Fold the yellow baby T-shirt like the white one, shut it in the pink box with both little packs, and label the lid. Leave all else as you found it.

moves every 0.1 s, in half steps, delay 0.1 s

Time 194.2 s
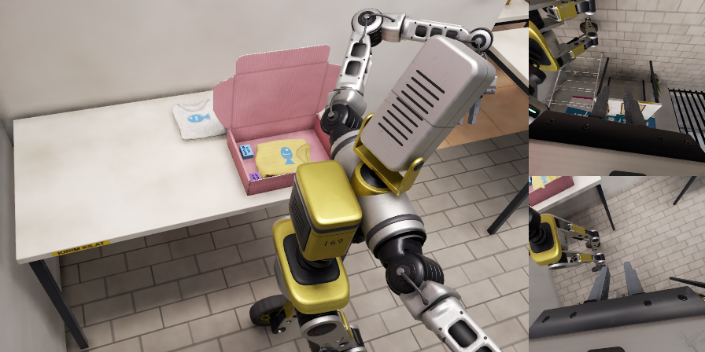C550 R671702362491587549599501517026e625688293 L657702478507587451599500514026e587671533

B521500500
B509500500
B502500502
B499500508
B499500515
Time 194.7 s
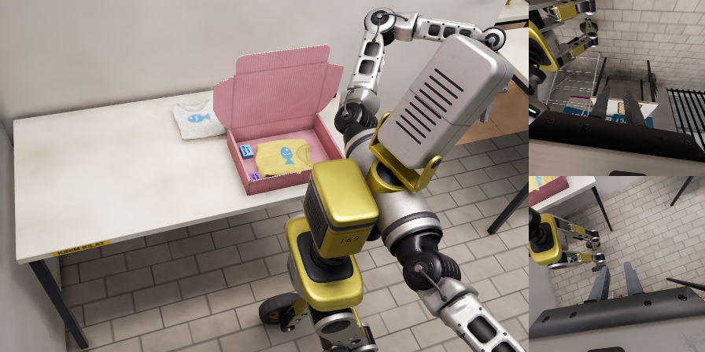C550 R679702364491587549599501517026e635688295 L664702480507587451599500514026e596671535

B500500522
L498500501 B501500528
R501500502 B501500534
B500500540
R498500501500498500500 B500500546
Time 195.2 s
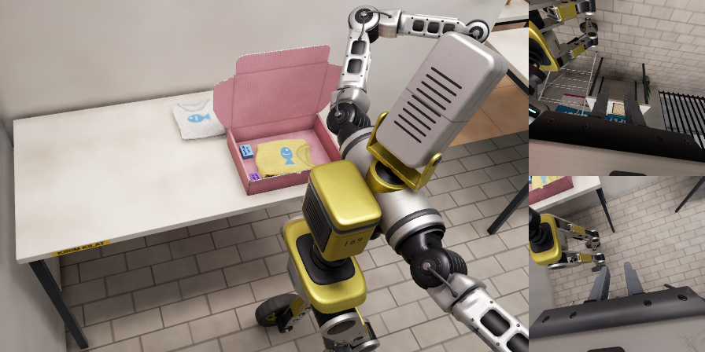C550 R683702374486587548596501527026e645687301 L657702488512587452597500524026e585671536

R498500501 B500500552
B500500557
L499500503 B500500562
B500500566
B500500571
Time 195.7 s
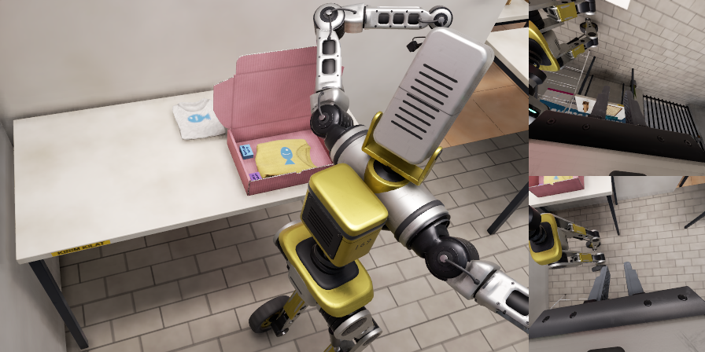C550 R689702397476587543588501547026e666687316 L639702503522587455590500544026e560671535

B500500574
B500500577
B500500580
B500500582
B500500584
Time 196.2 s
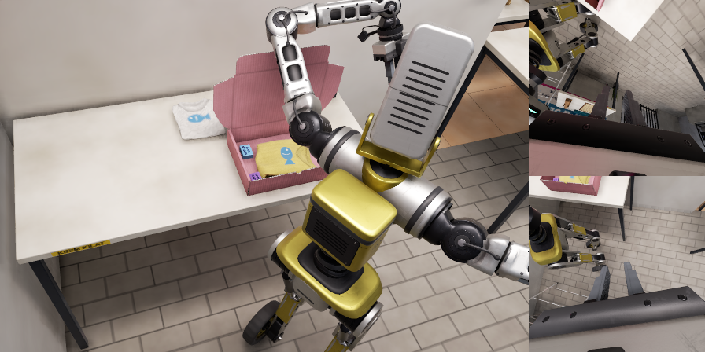C550 R689702429465587535571501571026e689687344 L611702516534587464574500568026e526671525

R501500502 B500500585
B500500585
B500500585
B500500585
R499500498 B500500584
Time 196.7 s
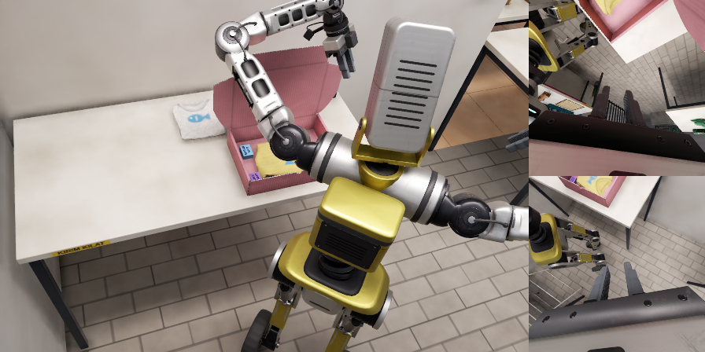C550 R678702463455587522545501589026e705687382 L577702521544587476548500588026e494671503

B500500582
B500500580
B500500578
B500500575
B500500571
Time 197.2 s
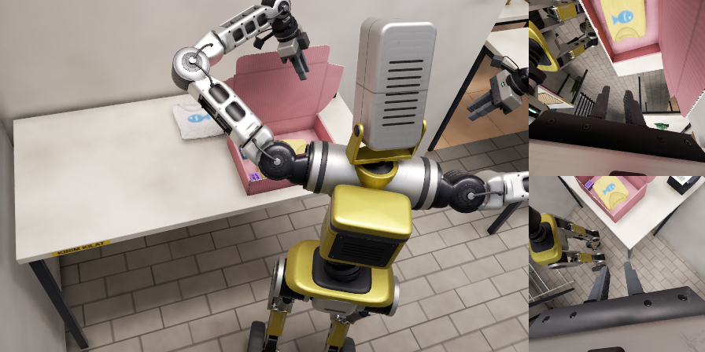C550 R659702490451587507516501599026e709687422 L544702515549587490520500598026e471671473

B500500566
B500500562
B500500558
B500500553
R502500499 B500500547
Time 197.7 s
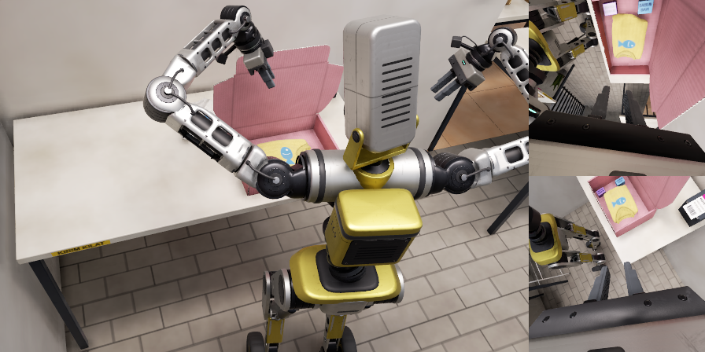C550 R638702507451587496493501600026e703687454 L521702504550587502496500600026e459671445

B500500541
L503500501 B500500535
B500500529
B500500522
B500500515
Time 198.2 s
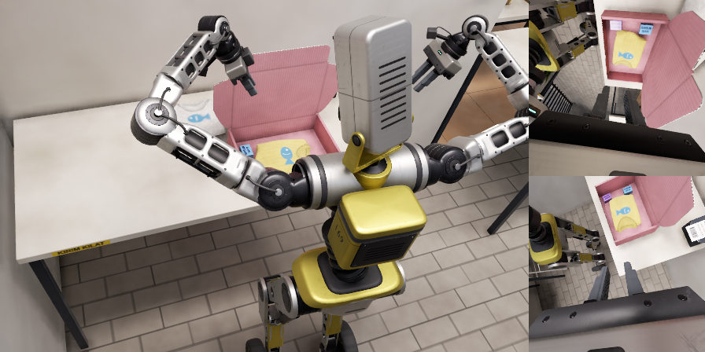C550 R625702514452587489479501598026e695687471 L509702496549587509483500598026e456671427

R502500499 B500500509
L501500502
hold
hold
hold
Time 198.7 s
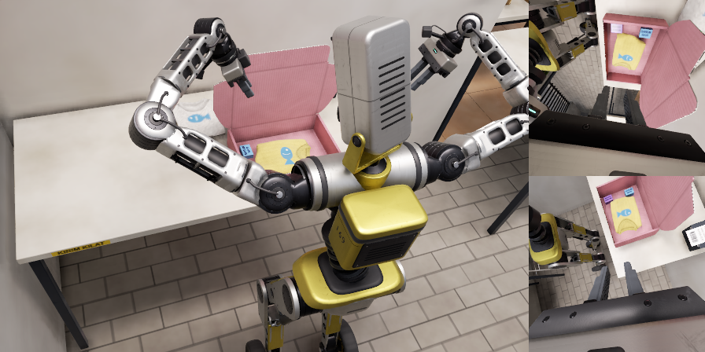C550 R623702515452587488477501597026e694688475 L508702494549587510481500598026e456671423

R491502517499500503500 L486502508501498497500
R481504536498498505500 L469506518502498495500
R471510555498496505500 L453510527501496493500
R464514566498496508500 L446512531502496492500
R461516570497498511500 L444514534504496491500
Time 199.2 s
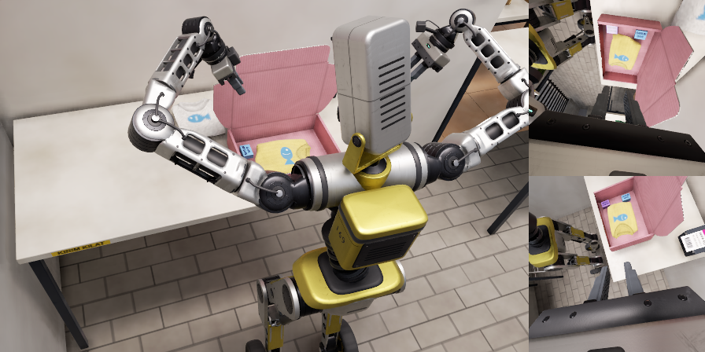C550 R619704523449585486475501597026e691685479 L500704498552585511478500598026e455673424

R461516570497498511500 L446516538504494491500
R461520568499496510500e457480542 L448518538503494489500
R458522568499496510500 L450520537503494489500
R456522564498496513500 L453522538503494489500
R455522562498496513500 L457524542503492489500
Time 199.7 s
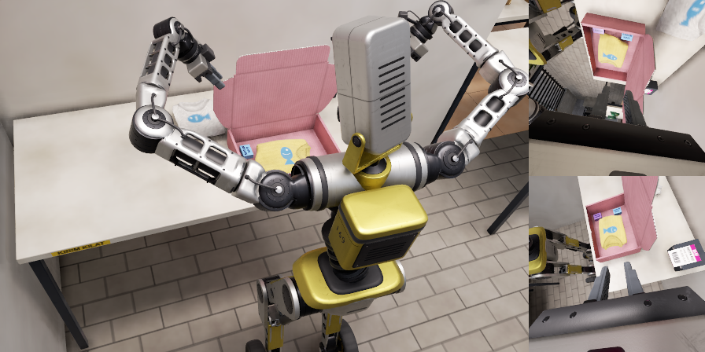C550 R608709542442579482471501596026e679680491 L486708508560579517474500596026e454678428

R454528561498496513500 L465526543505492488500e504512528
R452532557496496514500 L469530543505492488500
R450536554497496511500 L474536544503494489500
R450538549499498507500 L481542543502496492500
R459532537500500504500 L489536534
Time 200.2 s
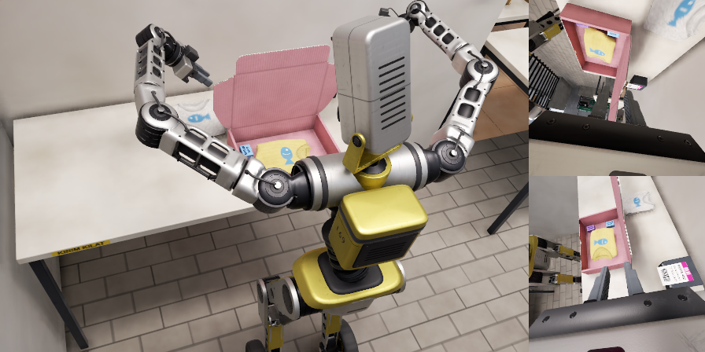C550 R595717558434572477467501594026e664683504 L478717520567571522468500595026e455682436

R474526524 L497526523
R488514511 L503512510
hold
L500500500
hold
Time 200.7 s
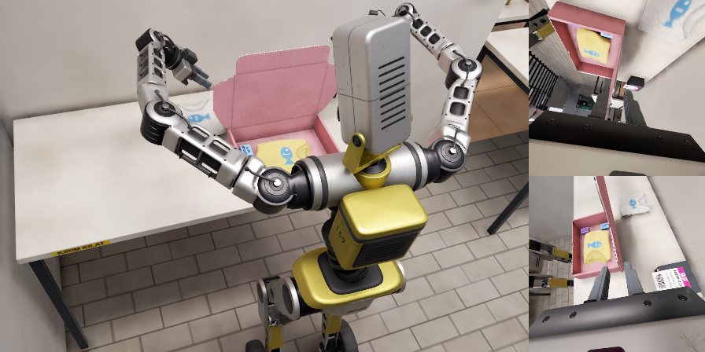C550 R590722562433571477467500595026e656686509 L477722524567570523467500595026e457685441

hold
R488504500 L509506500
R474510499500500500503 L518514499500500500503
R468520495 L524524502
R470528492500500500489 L527530508498500501492
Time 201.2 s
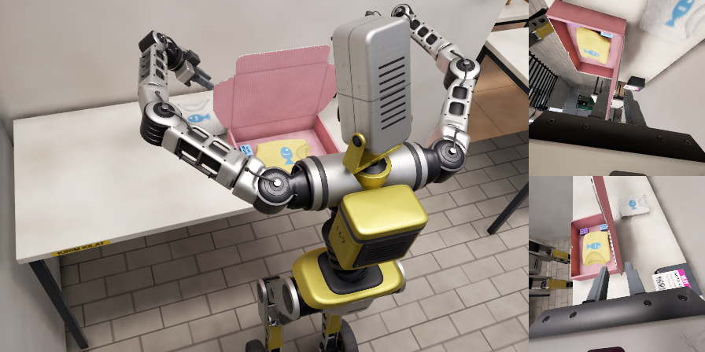C550 R587723562433571477467500595029e655687509 L480723524567570523467500595026e457686441

R474530490 L530528508
R476528490500500500490e499502498 L527526508500500500484
R482522492 L519522505
R485514494 L513516507
R492508498 L507506505
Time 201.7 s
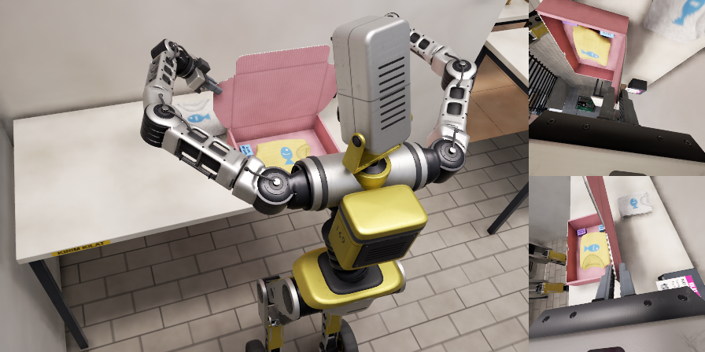C550 R580730560433571477467500594010e653688510 L486730526567571523467500594010e457688442

hold
hold
R500500500500500500503 L499500498500500500503
L500500500
R502500499500502500495 L500500500501498502497
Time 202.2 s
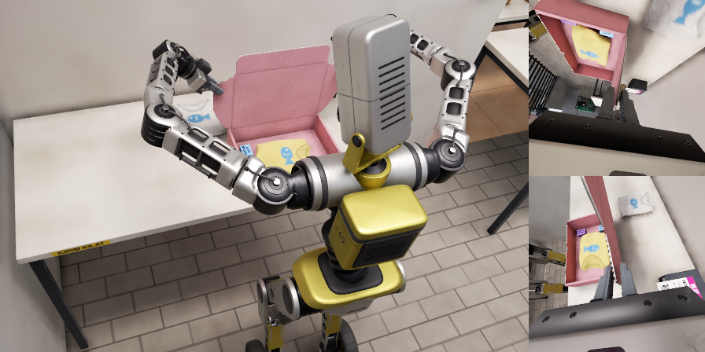C550 R579731559433571477467500595013e653689510 L487731526567571523467500595013e457688442

R501500497500508500500 L501500497501492502500
R502500495500516500500 L502500495500484500500e490490474
R502500492500524500500 L502498492500476500500
R504500491500530500500 L503500489500470500500
R503498489500534500500 L505500488500466500500
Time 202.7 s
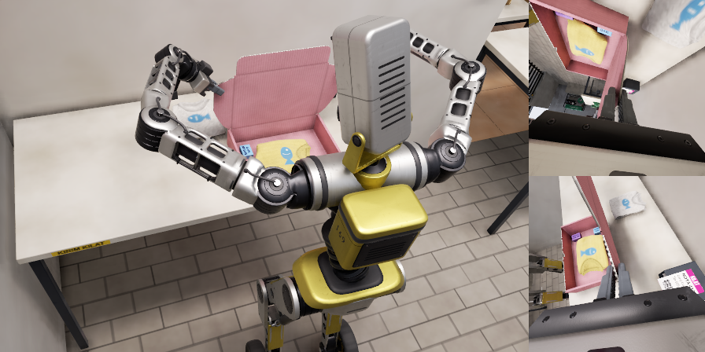C550 R580731558431571486481500598007e659687508 L487731525562571532454500589008e455686437

R502498487500536500497 L507500487500464500500
R499498487500538500500 L509500488500464500497
R499498487500538500500 L511500491500464500500
R498498488500538500506 L509500492500462500505
R498498488500538500500 L508502491500462500500
